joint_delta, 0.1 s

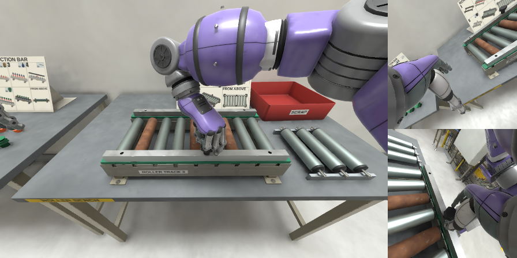R joints 145 8 -106 81 -51 115 27, 446 -36 948, -1 0 -100, -73 -69 1, 29, tips 15 17 125, 15 77 126, 6 43 74, -10 40 66. L joints 21 76 60 129 88 -103 27, 366 386 1031, 0 0 -100, -100 0 0, 96, tips 15 12 123, 21 -106 124, 4 -106 125, -13 -107 122. Torso joints 306. Base. Head 0 39. Camera 203 0 1199, 78 0 -63, 0 -100 0

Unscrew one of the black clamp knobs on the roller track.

R499506498495516493531501t499500500i500500500m500500500r500500500 B500500500
